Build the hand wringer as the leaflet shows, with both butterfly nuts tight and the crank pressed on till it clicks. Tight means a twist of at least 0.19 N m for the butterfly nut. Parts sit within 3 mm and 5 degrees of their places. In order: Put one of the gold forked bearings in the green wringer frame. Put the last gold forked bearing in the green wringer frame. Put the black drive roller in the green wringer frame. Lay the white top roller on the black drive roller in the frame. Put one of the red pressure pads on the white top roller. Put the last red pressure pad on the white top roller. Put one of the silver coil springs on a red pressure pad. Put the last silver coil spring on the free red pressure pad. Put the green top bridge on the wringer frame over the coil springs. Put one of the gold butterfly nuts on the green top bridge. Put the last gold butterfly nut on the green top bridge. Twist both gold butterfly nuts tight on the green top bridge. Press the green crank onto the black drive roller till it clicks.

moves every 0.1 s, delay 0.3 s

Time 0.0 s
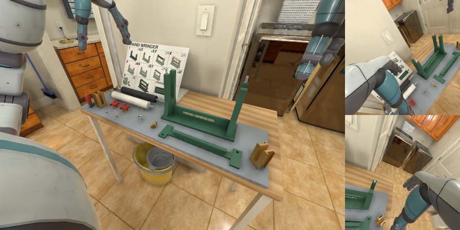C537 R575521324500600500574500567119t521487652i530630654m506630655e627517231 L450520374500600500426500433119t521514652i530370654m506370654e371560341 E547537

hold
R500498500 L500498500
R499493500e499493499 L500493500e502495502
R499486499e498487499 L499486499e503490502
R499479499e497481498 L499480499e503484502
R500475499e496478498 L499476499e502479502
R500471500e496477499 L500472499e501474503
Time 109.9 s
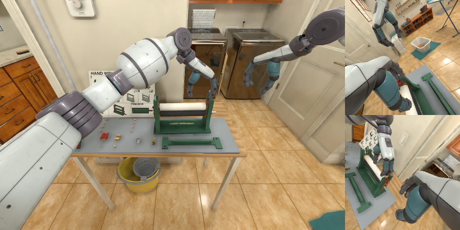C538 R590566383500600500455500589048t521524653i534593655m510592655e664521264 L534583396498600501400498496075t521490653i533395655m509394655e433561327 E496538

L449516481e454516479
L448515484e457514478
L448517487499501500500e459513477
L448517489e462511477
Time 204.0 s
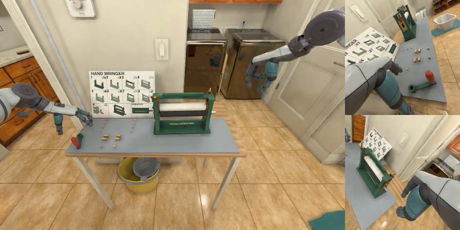C538 R589566383499600500455500589018t521531653i522585655m509554592e664522265 L372629389500600500414500448119t521514652i533371654m509370655e347550271 E496538

L506519492t500490500i500510500m500511500
L503519495t500491500i500510500m500511500e500504501
L501515498t500491500i500511500m500511500
L500508500t500489500i500510500m500511500
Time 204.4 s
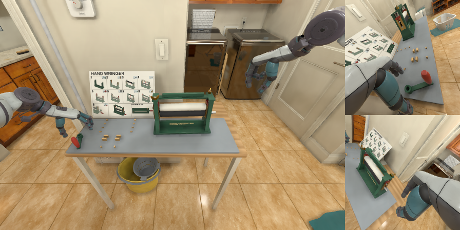C538 R589566383499600500455500589018t521531653i522585655m509554592e664522265 L374634387500600500414500448098t521499653i534382655m509380655e347551269 E496538

Lt500490500i500510500m500511500
Lt500491500i500510500m500511500
Lt500492500i500511500m500511500
Lt500492500i500510500m500511500
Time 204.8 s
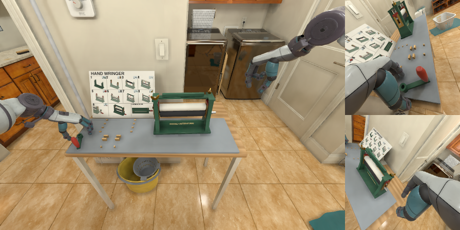C538 R589566383499600500455500589018t521531653i522585655m509554592e664522265 L374639386500600500414500448073t521488654i534395655m509394655e347553269 E496538

Lt500493500i500505500m500505500
Lt500492500i500505500m500505500
Lt500490500i500507500m500507500
Lt500489500i500510500m500510500
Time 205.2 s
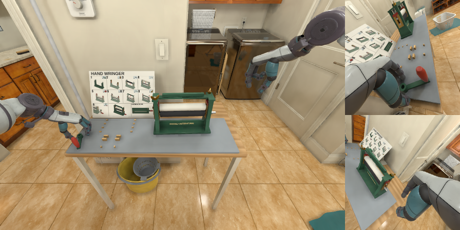C538 R589566383499600500455500589018t521531653i522585655m509554592e664522265 L374639386500600500414500448050t521478654i534408655m509407655e347553269 E496538

Lt500489500i500511500m500511500
Lt500489500i500511500m500511500
Lt500496500i500507500m500506500
Lt500501499i500506499m500506499
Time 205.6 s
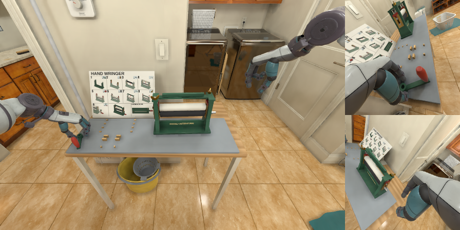C538 R589566383499600500455500589018t521531653i522585655m509554592e664522265 L374639386500600500414500448030t521467654i534416655m509416655e347553269 E496538

Lt500495498m500502499
Lt501485496i499507498m499505498
Lt502476493i498509497m499507497
Lt502476492i498510496m499508496
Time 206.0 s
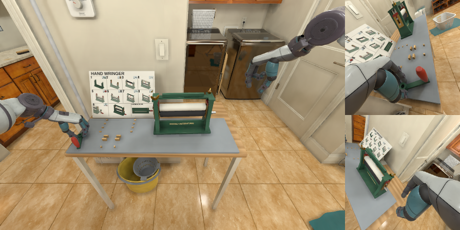C538 R589566383499600500455500589018t521531653i522585655m509554592e664522265 L374639386500600500414500448019t521463654i534424655m509424655e347553269 E496538

Lt503478493i498512496m500509496
hold
hold
L503491499499499500500
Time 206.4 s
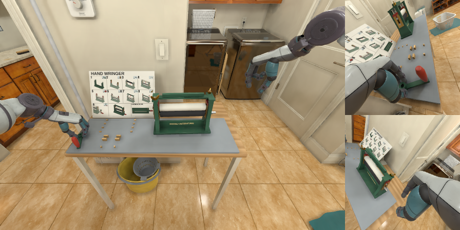C538 R589566383499600500455500589018t521531653i522585655m509554592e664522265 L374639386500600500415500448015t521459653i534423655m509424654e347553269 E496538

L508481498499497500500
L523473497500494500500
L537473495499490499500e493482489
L549478494499489499500e495482492
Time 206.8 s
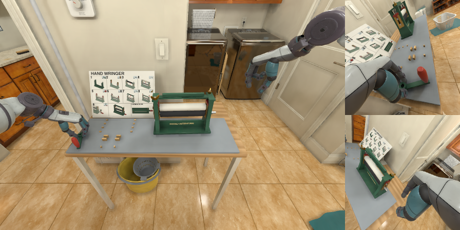C538 R589566383499600500455500589018t521531653i522585655m509554592e664522265 L375637385500600499415500447015t521460653i534424655m509424654e347552269 E496538

L553485494499488499500e497484495
L555492494499488499500e500488501
L555494494499488498500e502487504
L556495494499488498500e505487509
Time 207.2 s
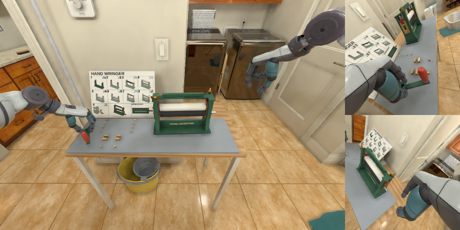C538 R589566383499600500455500589018t521531653i522585655m509554592e664522265 L392627384500600499423499436015t521460653i534424655m509424654e344546265 E496538

L557496494499488498500e508486514
L558498493499488499500e510486517
L557498493500488499500e511488518
L557497494500488498500e513490520
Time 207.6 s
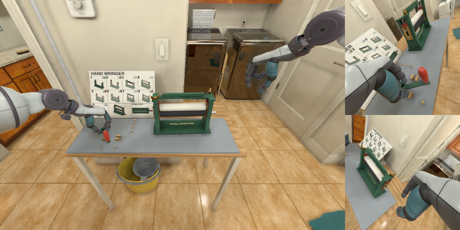C538 R589566383499600500455500589018t521531653i522585655m509554592e664522265 L415625381502600497436499423015t521460653i534424655m509424654e345540267 E496538

L556498494499488498500e516494524
L556499493499488498500e518498526
L555502492500488499500e521504528
R500499500500500500500 L556501493500488499500e524507530
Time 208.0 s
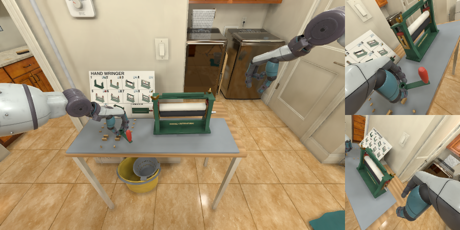C538 R589566383499600500455500589018t521531653i522585655m509554592e664522265 L440624378504600497451500413015t521460653i534424655m509424654e350535275 E496538

L558503492500488498500e528509533
L558507491500488498500e529512533
L557506492500488499500e533514534
L555507493500488499500e538513535
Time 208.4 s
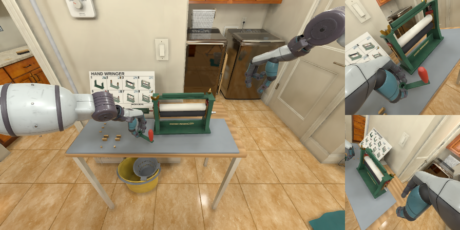C538 R589566383500600500455500589018t521531653i522585655m509554592e664521265 L463625375506600497467499406015t521460653i534424655m509424654e359535287 E496538

L553510493500488499500e540514534
L547513494500489499500e537516529
L539517495500491499500e535518524
L525517497500494499500e524515515
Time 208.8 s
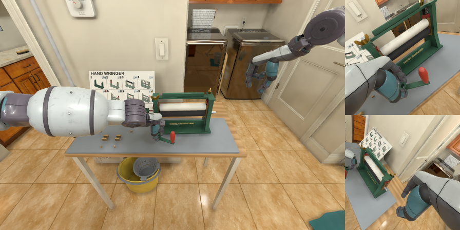C538 R589566383500600500455500589018t521531653i522585655m509554592e664521265 L487628371508600498484500401015t521460653i534424655m509424654e373540301 E496538

L513514499500496499500
L504508499
hold
hold
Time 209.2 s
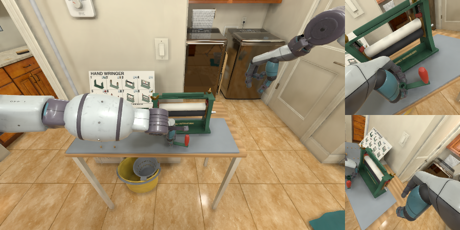C538 R589566383500600500455500589018t521531653i522585655m509554592e664522265 L501635370510600499496499400015t521460653i534424655m509424654e387547311 E496538

hold
hold
L500503500501500500500
L500506499
L500508499501500499500
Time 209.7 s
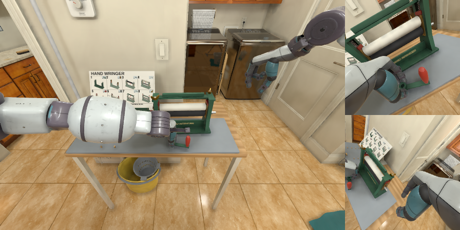C538 R589566383500600500455500589018t521531653i522585655m509554592e664522265 L502636370510599499497500400015t521460653i534424655m509424654e389549312 E496538

L500507500i497513496
hold
L500501500501500500500
hold
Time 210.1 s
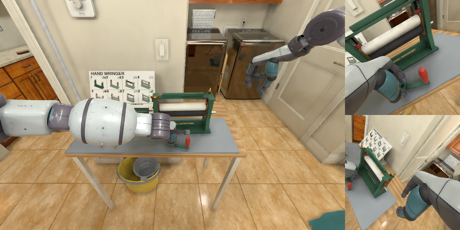C538 R589566383500600500455500589018t521531653i522585655m509554592e664522265 L502638369510599500497501400015t521460653i534424655m509424654e389551312 E496538

hold
hold
hold
hold
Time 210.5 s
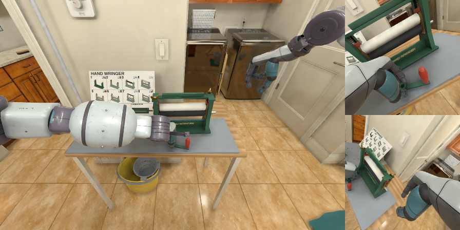C538 R589566383500600500455500589018t521531653i522585655m509554592e664522265 L502639369510599501497502400015t521460653i534424655m509424654e388552312 E496538

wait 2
Rt500499500i500502500m499500501
Rt500491502i500512502m499502509
Rt499475502i503526502m498514538
Rt500466501i507536500m499549558
Rt500465497i509531497m498565549
Rt501477496i508519496m502559524
Rm502534504
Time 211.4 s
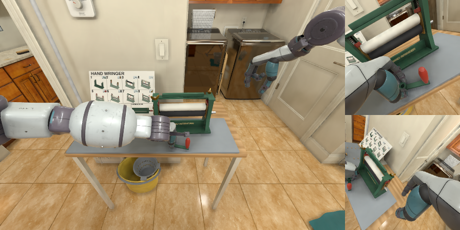C538 R589566383500600500455500589034t521522655i523598657m508555605e664522265 L502639369510599502497502400015t521460653i534424655m509424654e388552312 E496538

Rm502515500
hold
hold
hold
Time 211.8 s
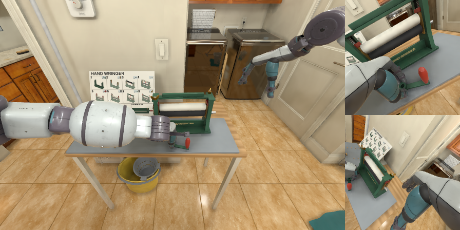C538 R589566383500600500455500589116t522488652i532625655m508624655e664522265 L502639369510599502497502400015t521460653i534424655m509424654e388552312 E496538

hold
R499500500i501503499 Lt502480494m499508497
R491500498t500503501i501500499m500497500 Lt501490498i499506498m500504499
R480502496t500507501i501496499m500493499 L499499499t501500500i500499500m501500500
R468509494t500510501i501494499m501490500 L499498499t500501500m500499500
R459518493t500511501i500494499m501489500 L500496500i500499500m500499500
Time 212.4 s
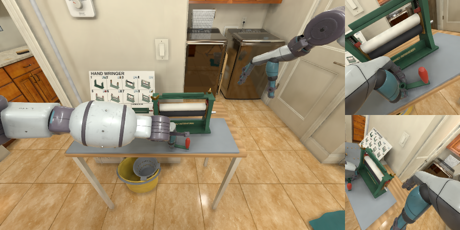C538 R589566383499600500455500589119t522486652i533624655m509630655e664522265 L502639369510599502497502400016t521460653i533424655m509424654e388552312 E496538

R455525492t500510500i500494499m500489500e490495517 L500488500m500499500e498491500
R455528491t500511500i500492500m500489500e489494519 L499478499t500501500i500499500m500498500e497484500
R455527490500503500500t500511500i500490500m500489500 L498468499500501500500t500505499i500494499m500494499e495478498
R455527490500506500500t500502500i500501500m500499500 L495461499499502501500t500509499i499490499m500490500e491475495
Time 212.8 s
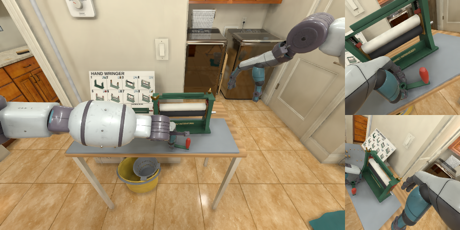C538 R574571380500600500455500589099t522498653i534617655m509618654e662521269 L502638369511599501497502400020t522462654i534422655m509423654e388552312 E496538

R456528492500508500500t500504500i500499500m500498500 L484456499499504501500t500512499i500489499m500489500e482471488
R457530493500509500500t499500500m500498500 L473456498499506501500t500511500i500490500m500489501e472470480
R457531491500510500500t499504500i500497500m500495500 L465458498500507501500e466472473
R456529490501511500500t500504500i500496500m500495500 L461460499500507502500e465475470
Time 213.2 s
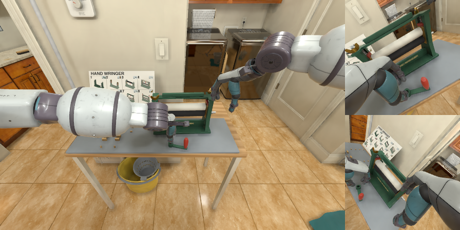C538 R555583377500600499461501592082t522507653i534610655m509609654e656518279 L500623369510599501495502400033t521468653i533414655m509415654e386543311 E496538

R457531490501511500500 L460462499500507502500m500499500e466478468
R459534491500511500500i500496500 L459464498499507502500e468482467
R460533494500511500500i500500499m500499500 L458462498499506501500e469480464
R461537494500511500500t500507500i500497500m500496500 L456465496499506501500e470485463
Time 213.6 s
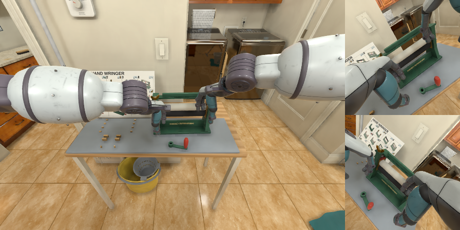C538 R537596373500600499475501597074t521511653i534607655m509604654e646516292 L486606368508600501485502401050t521477653i534407655m509407655e373531300 E496538

R462536495501511500500t500501500i500499500m500499500 L456463497500507501500e472487462
R465540494500511499500i500498500m500501500 L455467496499507502500e474491463
R471536497500510500500t500497500 L456465498500506502500e477491464
R478532499501508500500 L455466499500506501500
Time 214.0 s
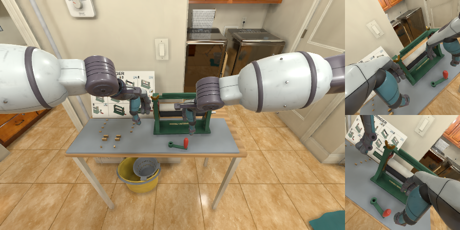C538 R520611371500600499492501600068t522515653i534604655m509602654e630519308 L467591367506600500475501403050t521477653i534407655m509407655e359524285 E496538

R486526499500505500500 L454469498500507501500
R491516500500504500500 L453469498500507502500
R496508501 L452472497500506502500e485499469
L453475497500506502500e486500470
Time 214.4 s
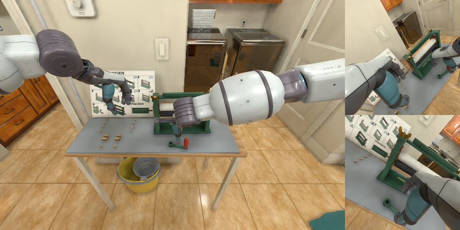C538 R509625369500600499505501600070t521513653i534603654m509603654e615527320 L448576366504600500466501406050t521477653i534407655m509407655e349521270 E496538

R500500500 L456480497500506501500e489503475
L462486497499505501500
L472496499499504501500
L482505500500503501500
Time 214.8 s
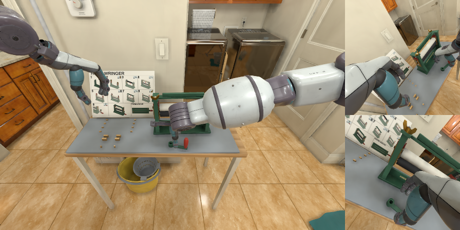C538 R507629369500600499508501600070t521513653i534603654m509603654e611531323 L428565365501600501457501410050t521477653i534407655m509407655e342521256 E496538

L492506500500501501500
hold
hold
hold
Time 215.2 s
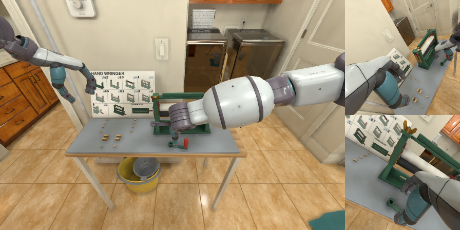C538 R507629369500600499508501600070t521513653i534603654m509603654e611531323 L417564364500600500452501412050t521477653i534407655m509407655e339524249 E496538

hold
hold
R493504500501500500500t500503500i500496500m500497500
R487509501t500507500i500493500m500493500
R483517500t500510500i500490500m500490500
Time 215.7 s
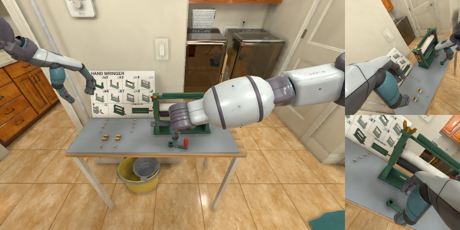C538 R507629369500600499508501600070t521513653i534603654m509603654e611531323 L417564364500600500452500412050t521477653i534407655m509407655e338524249 E496538

R484522500501499499500t500511500i500489500m500489500
R490521500t500510500i500489500m500489500
R496515500t500510500i500489500m500489500e494509503 L500500500
R500508501t500510500i500489500m500489500e499502501
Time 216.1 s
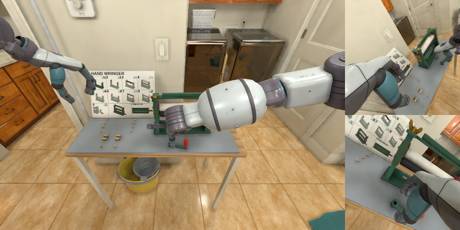C538 R503632370500600500508500600058t522519653i534597654m509597655e607534325 L417564364500600500452500412050t521477653i534407655m509407655e338524249 E496538

Rt500510500i500489500m500489500
Rt500511500i500490500m500489500
Rt500509500i500495500m500495500
Rt500500499i500499500m500499500
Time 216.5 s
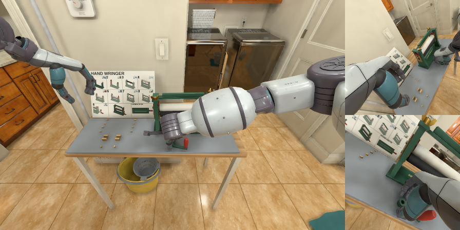C538 R500639370501600501507499600032t522531654i534583655m509583655e603538327 L417564364500600500452500412050t521477653i534407655m509407655e338524249 E496538

Rt501508497i499497499m500496498
Rt501515494i499493497m499492496
Rt502521493i498490496m499490495
R500498500
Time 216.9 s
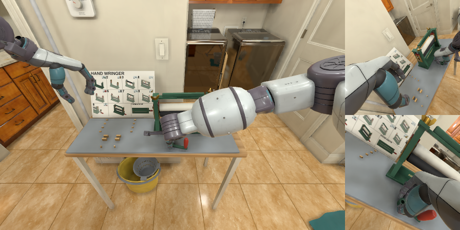C538 R500639370501600501507499600018t521537654i534576655m509577655e603538327 L417564364500600500452500412050t521477653i534407655m509407655e338524249 E496538

R501491500500500502500i498490497m500489496
R502481500500500505500
R505470499501499509500e529490486
R509462499502498514500e539488479
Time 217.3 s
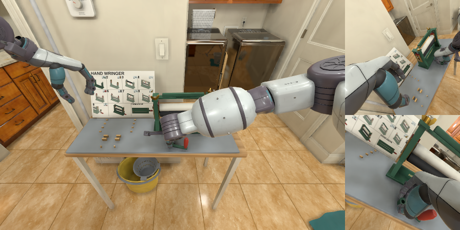C538 R500639370501600501507499600016t521539652i533575654m509576654e603538327 L417564364500600500452500412050t521477653i534407655m509407655e338524249 E496538

R517461498503498517500e552492470
R526465497502497518500e558499462
R534470497502497518500e565504453
R541479496502497518500e565510446
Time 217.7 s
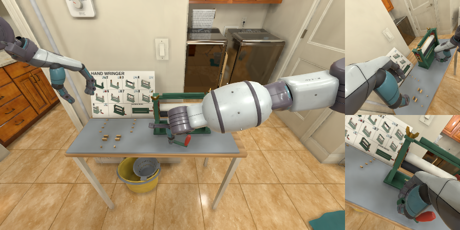C538 R502628370488599503505498600016t522539653i533574654m510576655e614534321 L417564364500600500452500412050t521477653i534407655m509407655e339524249 E496538

R546490496502497519500e560518441
R549498498502497519500e554519439
R550503502502497519500e546517441
R549504507502497519500e537515446
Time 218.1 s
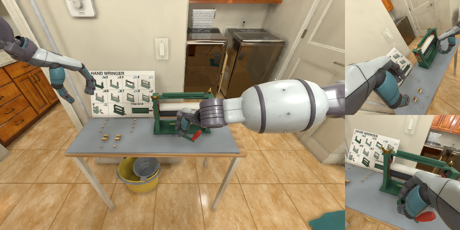C538 R514615368463593505502495600016t522539653i533574654m510576655e639535303 L417564364500600500452500412050t521477653i534407655m509407655e338524249 E496538

R547503513502498519500e527510456
R545504517501498518500e518505468
R543504521501497518500e510498481
R541503525502497519500
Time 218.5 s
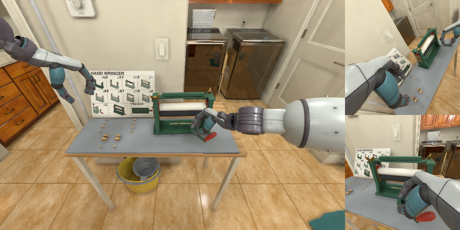C538 R532614369440580506499492600016t522539653i533574654m510576655e658542279 L417564364500600500452500412050t521477653i534407655m509407655e338524249 E496538

R539503527502498519500
R536503528501498518500e495498510
R534503531501498518500e492510515
R532505532501497518500e490520517
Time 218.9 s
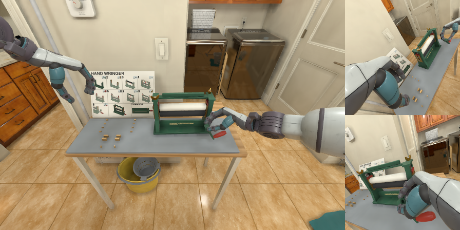C538 R550615377421561505498489599016t522539653i533574654m510575655e663542270 L417564364500600500452500412050t521477653i534407655m509407655e338524249 E496538

R531505534501497518500e486524522
R528506534501498517500e482522527
R519505532501499516500
R508503527501499514500
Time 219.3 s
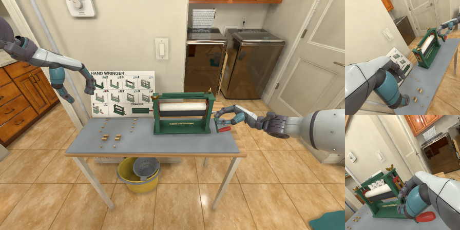C538 R564615390407537502497487599016t522539653i533574654m510575655e660544276 L417564364500600500452500412050t521477653i534407655m509407655e338524249 E496538

R499501518500499510500m499489495
R494500510500500506500
R495499503
hold
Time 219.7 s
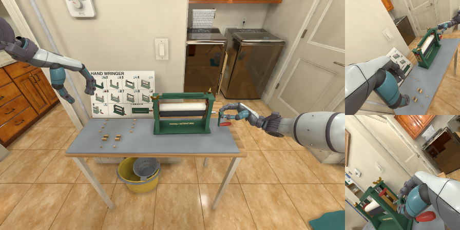C538 R573616403401515499497485599016t522539653i533574654m510575655e652553288 L417564364500600500452500412050t521477653i534407655m509407655e338524249 E496538

R500499500
hold
hold
hold
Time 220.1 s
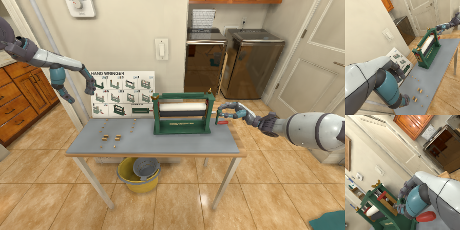C538 R571616405401510499497484599015t522539653i533574654m509575655e649556291 L417564364500600500452500412050t521477653i534407655m509407655e338524249 E496538

R499500500501500500500
R498501499504502502500
R497502499506503504500
R496502499504502503500
R494500499502501502500
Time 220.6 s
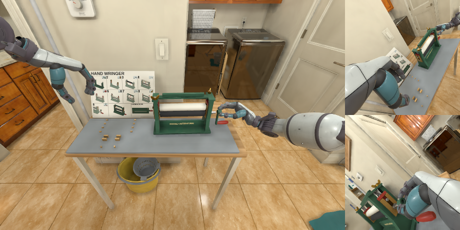C538 R571616406400510499498483599015t522539653i533574654m509575655e649556291 L417564364500600500452500412050t521477653i534407655m509407655e338524249 E496538

R493499500
R493500499
R493499499
R493500499
